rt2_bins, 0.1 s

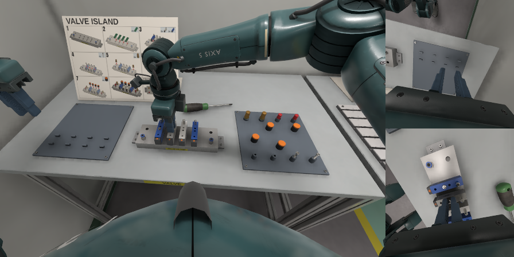R 443 64 64, -1 0 -100, 99 -16 -1, 8. L 415 410 155, 0 0 -100, 7 100 0, 24. Base. Head 0 48. Camera 108 0 429, 67 0 -74, 0 -100 0

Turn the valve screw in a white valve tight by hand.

0 128 128 128 129 127 85 255 128 128 128 128 128 128 199 128 128 128 128 128
